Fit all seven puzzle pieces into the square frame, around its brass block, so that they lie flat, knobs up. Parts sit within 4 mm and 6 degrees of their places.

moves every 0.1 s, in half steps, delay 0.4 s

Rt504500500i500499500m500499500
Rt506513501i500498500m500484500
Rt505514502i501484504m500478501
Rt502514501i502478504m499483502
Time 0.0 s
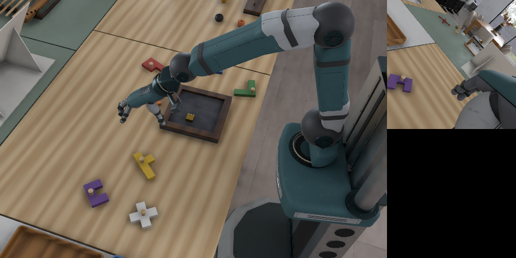C551 R464728439500600500401500510096t515488623i521606624m504606625e571634431

Ri502478503m500479497
Ri501478501m500479496
Ri499478498m501480495
Ri498478497m501481493
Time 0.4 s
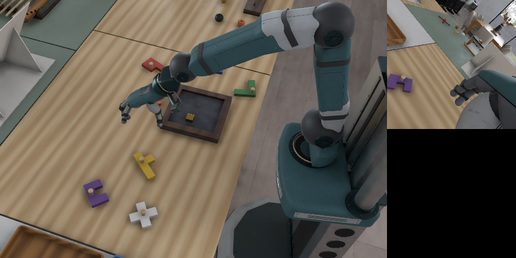C551 R464728439500600500401500510079t521500625i522597627m504589626e571634431

Ri498479495m501482491
Ri498482494m501483490
Ri499488494m500484488
Ri499492495m500486487
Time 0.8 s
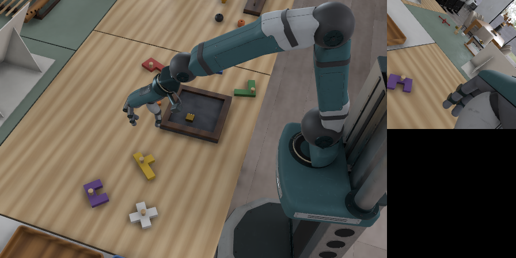C551 R464728439500600500401500510047t520504625i523568628m504566622e571634431

Ri500495496m500487487
Ri500496496m501489486
R494504498499502498500i500497497m500490485
R487510496493506494500m500493486
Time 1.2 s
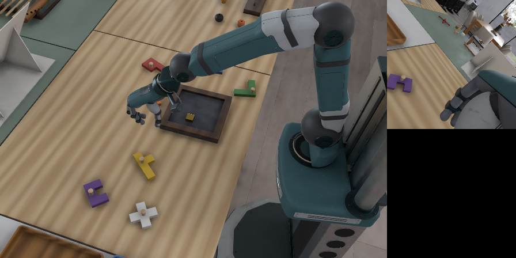C551 R464728439500600500401500510026t521505625i520547621m505544609e571634431

R471522492487514486500m500496489
R454534487481524478500m500500491
R437548480476534468500m500501493
R428558476475540462500m500502494
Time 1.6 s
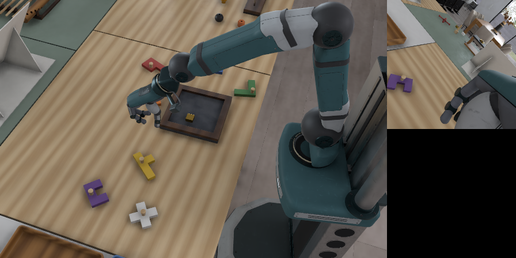C551 R464728439501600499401501511016t521505625i520542616m505530591e571635431

R423566472476544458500m500503494
R422572468481546457500m500503495
R425576464486548461500m500503495
R427578463491548466500m500503495
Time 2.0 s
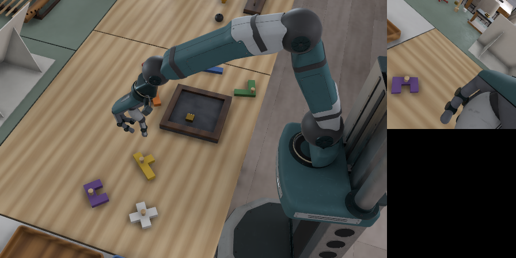C551 R454736435518597483407523529016t521505625i520542616m505529579e555640432

R432578462494546476500m500504495
R434576461498546485500m500504496
R444570464500540492500m500504496
R457566469501530498500m500504496
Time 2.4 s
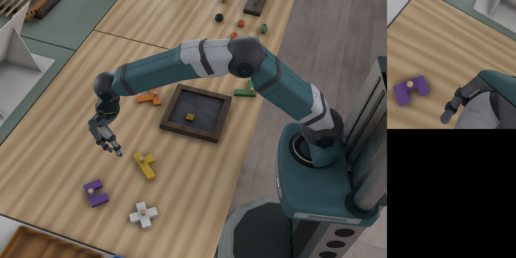C551 R439751427537585461433553552018t521505625i520542616m505533572e528659432

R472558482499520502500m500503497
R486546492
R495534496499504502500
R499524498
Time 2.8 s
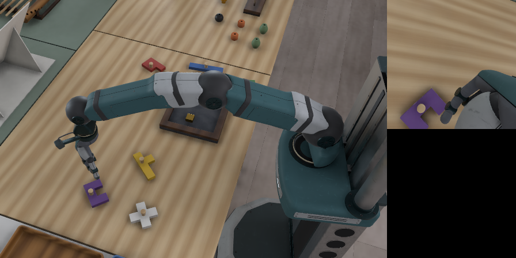C551 R426767419533580449458561568020t521505625i520542616m505538566e511684429

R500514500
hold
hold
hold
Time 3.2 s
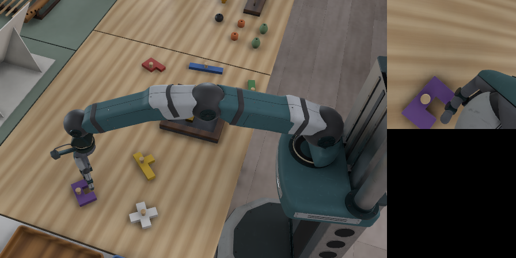C551 R423776417528580447463560571021t521505625i520542616m505540564e508694428

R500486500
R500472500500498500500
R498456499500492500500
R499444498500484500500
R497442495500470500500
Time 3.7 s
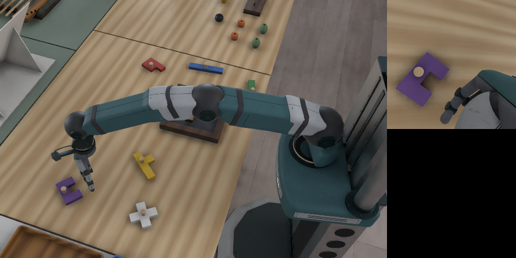C551 R423777417528580447463560571021t521505625i520542616m505540564e508695428

R493450494500456500500
R492470492501440498500
R491486489500432500500
R496498491500444500500e481602493
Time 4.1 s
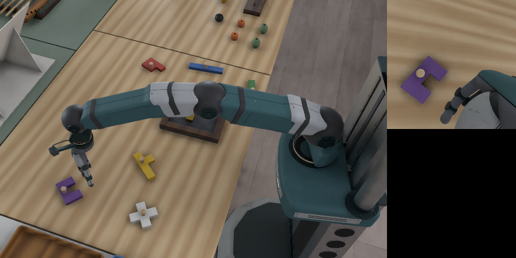C551 R423769417531580449458560568021t521505625i520542616m505540564e509692428

R501500496500470500500e488576499
R502502501
hold
hold
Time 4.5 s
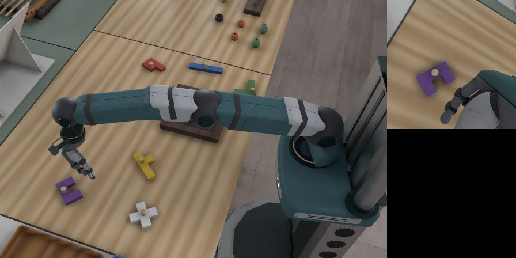C551 R422761415549580465435560546021t521505625i520541616m505540564e506701426

hold
hold
R502500501 B504500500
B517500500
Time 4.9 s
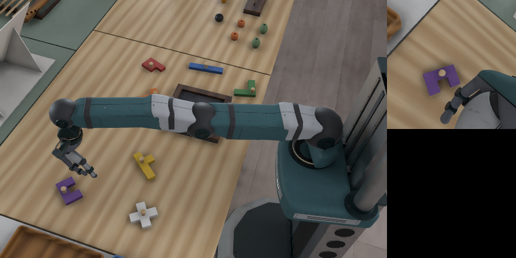C551 R422761415553580472429560537021t521505625i520541616m505540564e505711426

B533500500
B543500500
B543500500
B534500500
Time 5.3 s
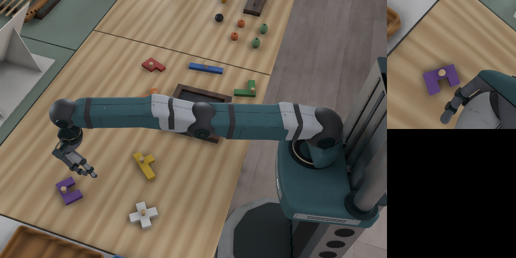C551 R422761415553580472429560537021t521505625i520541616m505540564e505711426

B518500500
hold
hold
hold
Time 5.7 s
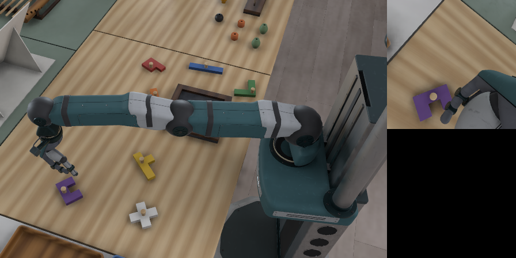C551 R406762417553580472430560538021t521505625i520541616m505540564e489710428

hold
hold
hold
R500502500500506500500e502480501
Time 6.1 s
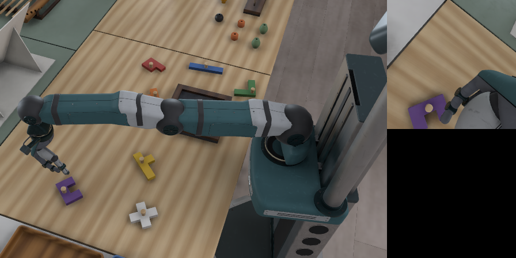C551 R402761417553580472429560538021t521505625i520541616m505540564e485710428

R499506502500514500500e508456502
R503514503500526500500
R503526503500536500500
R503538503500546500500
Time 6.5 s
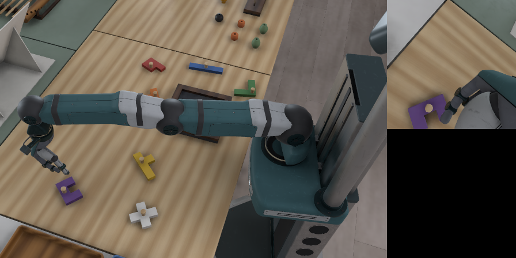C551 R401761417553580472429560538021t521505625i520541616m505540564e485710428

R503544505500548500500
R503546503500540500500
R501544502500528500500
R500534500500514500500
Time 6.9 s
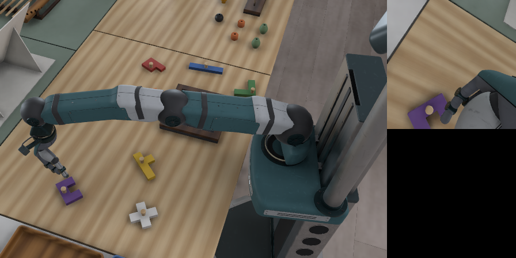C551 R402765417548580463437560549021t521505625i520541616m505540564e486701429

R500524500499506502500
R500512500
R500502500500500500500
hold
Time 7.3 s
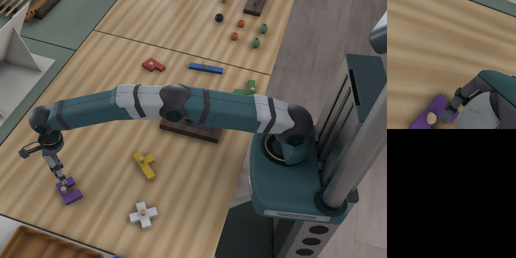C551 R402774417535580451454560565021t521505625i520541616m505540564e487698429

hold
R498500499
R496502499
R496504499
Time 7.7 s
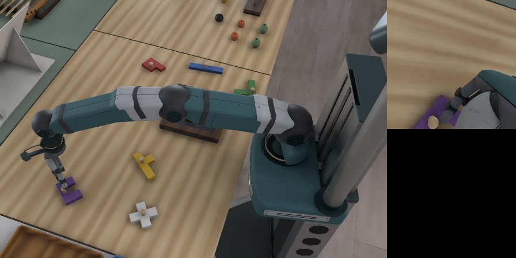C551 R402777417534580450456560566021t521505625i520541616m505540564e487698429

R496504499
R498508499
R500512500
R500516500
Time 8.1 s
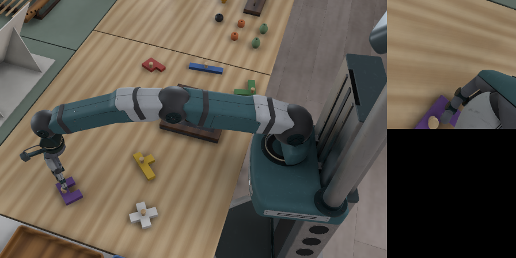C551 R401778417534580450456560566021t521505625i520541616m505540564e486700429

R500516500
R499518502
R500516500
R501512498
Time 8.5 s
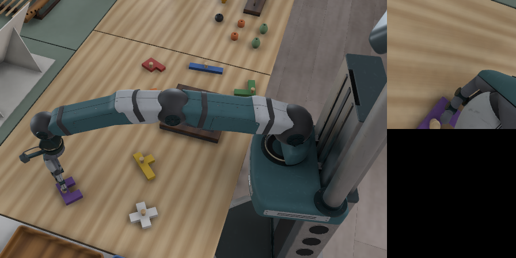C551 R401779417534580450456560566021t521505625i520541616m505540564e486702429

R501506496
hold
hold
hold
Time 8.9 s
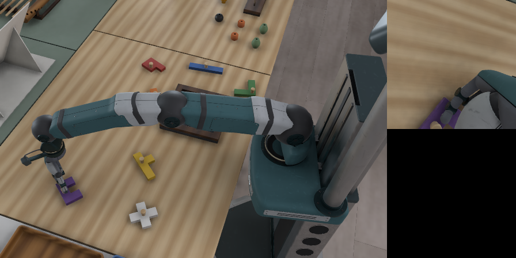C551 R401783417534580450456560566021t521505625i520541616m505540564e486704429

Rt500514500i500498498
hold
Rt500512500
Rt500510499i499498498
Rt500513499
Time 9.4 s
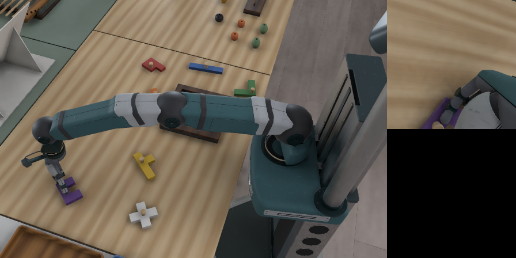C551 R401784417534580450456560566021t521505625i520541616m505540564e486704429

Rt500513499i498497497
Rt501512499i498495496
Rt503511499i497494495
hold
hold
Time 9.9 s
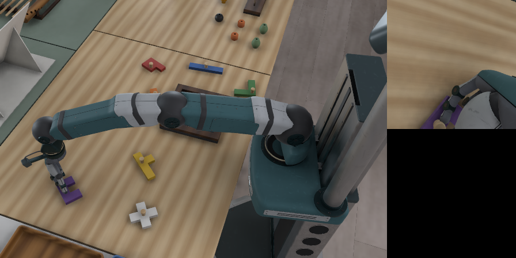C551 R401783417534580450456560566010t520515625i521541615m505540564e486704429

R502490501
R501476502
R507458506500504500500
R517450515500508500500
R536452535500518500500
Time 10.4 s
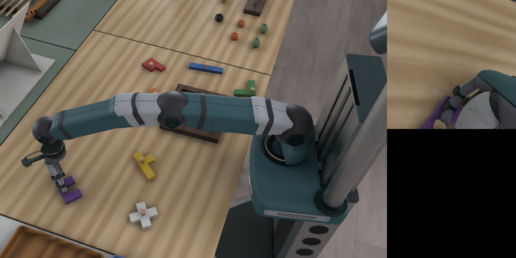C551 R401783417534580450456560566010t521515625i520540613m505540564e486704429

R558464553500530500500
R576478569501540498500
R590492581501548498500
R594500587501552498500
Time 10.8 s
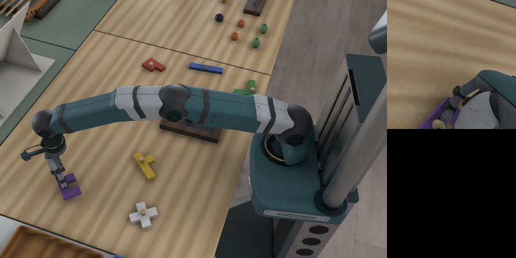C551 R402776418532580449458560568009t522516625i521540614m505540564e487696429

R596500587501552498500
R596500587501554498500
R597500585499554498500
R597500585499556496500
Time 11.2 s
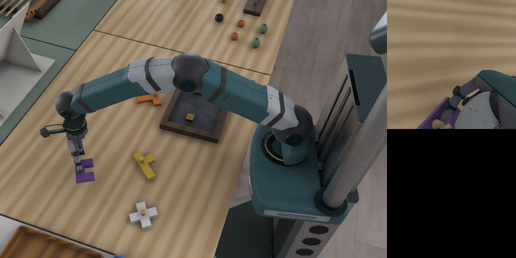C551 R417771432517580442478560577009t522516625i521540614m505540564e498673436

R597500585499556496500
R595500585501558498500
R595500583501560498500
R595502583501560498500
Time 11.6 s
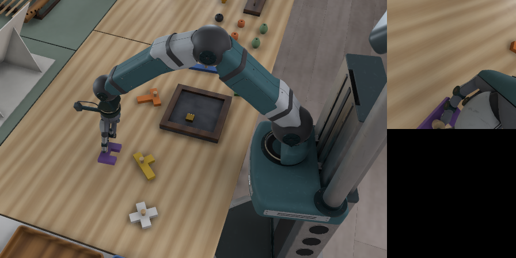C551 R436771450494580440509560579009t522516625i521540614m505540564e510659444

R595502583499562498500
R593500582499564498500
R591500582499564498500
R592500580499564498500
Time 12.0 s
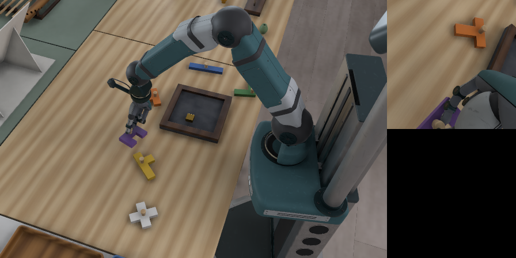C551 R455771468470580448542560568009t522516625i521540614m505540564e522651450

R592502580499566498500
R590500579501566498500
R588500580501566498500
R581500574501560498500
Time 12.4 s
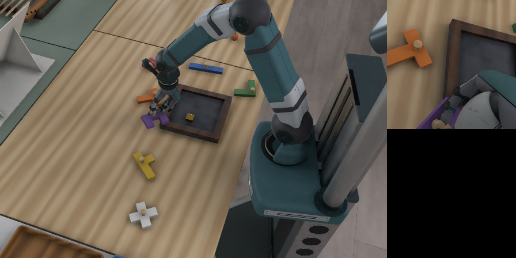C551 R475771487451580466568559542009t522516625i521540614m505540564e532646456

R571502565499554498500
R553504550499542498500
R533506532500526500500
R514506516500514500500
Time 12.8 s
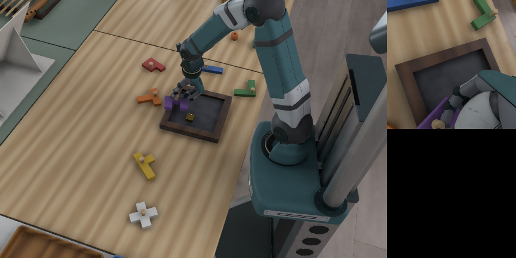C551 R494771504442581493581559506009t522516625i521540614m505540564e541644461

R503506505
hold
hold
hold
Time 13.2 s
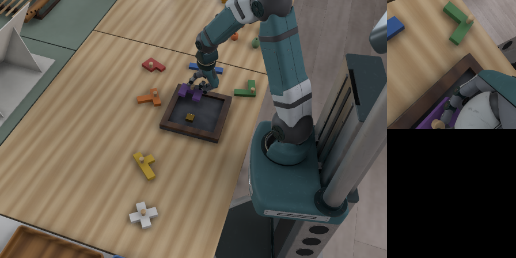C551 R506772516443582510580558481009t522516625i521540614m505540564e545645466

R498502499495494496500
R497504497490488493500
R497506497490490493500
R497506497493494496500
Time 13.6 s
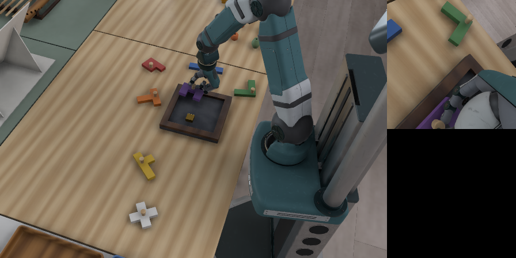C551 R506773516444582511579557479009t522516625i521540614m505540564e545645467

R498504499
R500504500498498499500
R500506500
R500508500
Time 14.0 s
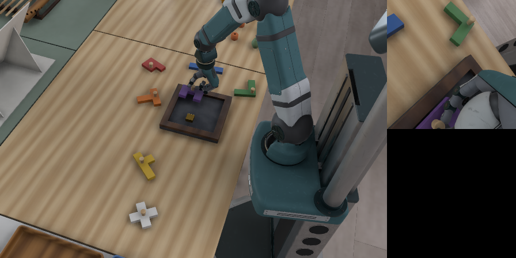C551 R506774516446584503582553481009t522516625i521540614m505540564e543647468

R500510500
R500512500
R499512502
R498510506
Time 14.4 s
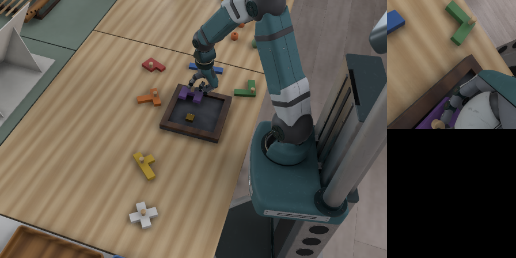C551 R506775515447585501583552481009t522516625i521540614m505540564e542648470

R499508504
R499506502
R500504500
hold
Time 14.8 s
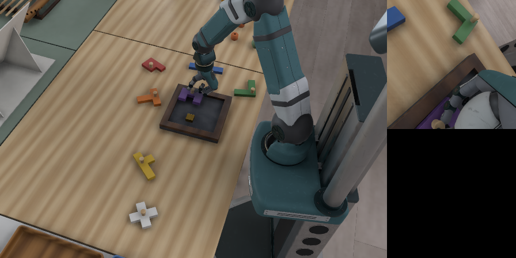C551 R506777516447585501583552481009t522516625i521540614m505540564e541649471

hold
Rt501492500i501502502
Rt504485499
R500500500t506486499
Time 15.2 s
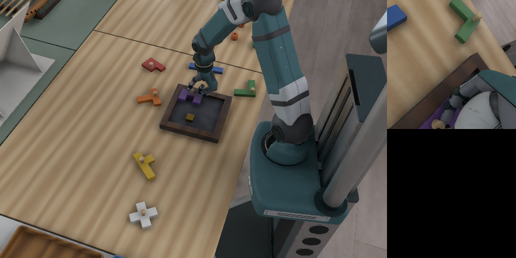C551 R506778516447585501583552481009t522516625i520540613m505540564e541650472

Rt502488499i501502502
Rt497496500i500500501
Rt495500500
Rt496503500
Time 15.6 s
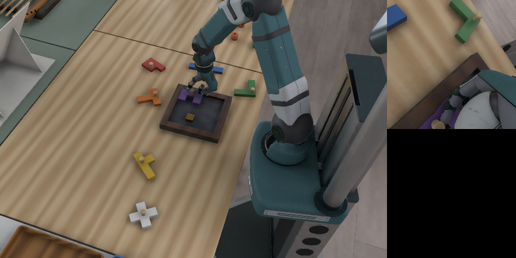C551 R506779516447585501583552481015t523510625i521541615m505540564e541650472

hold
Rt499502500
Rt499502500
hold
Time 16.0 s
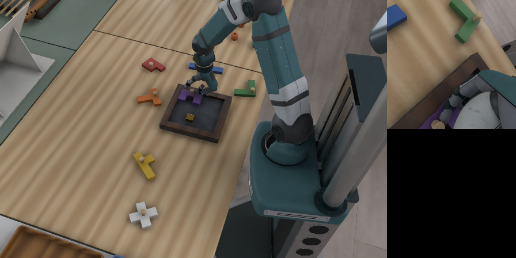C551 R506779516447585501583552481026t523500625i521542616m505540564e541650472

Rt500501500
hold
R502490499
R504480499
R503470503
R495468509500496500500
R479476523499486502500i499499500
R463486544501474504500
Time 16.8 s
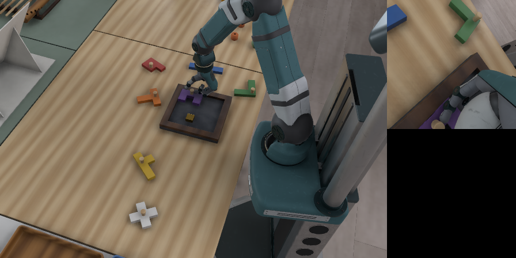C551 R506778516447585501583552481022t521504625i521542616m505540564e541649472

R444496565502460507500
R432500581502452509500
R423502591504446509500
R419500596504442509500
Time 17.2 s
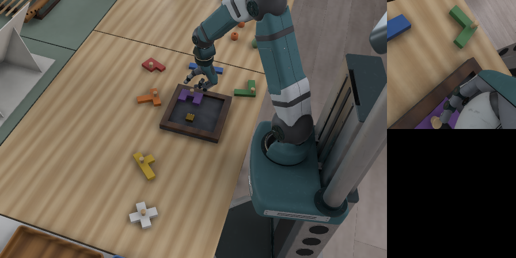C551 R504772518446584499583553485022t521504625i521542616m505540564e543648470

R417500595506442508500
R417502595506442508500
R421506588506446508500
R430512580507450506500
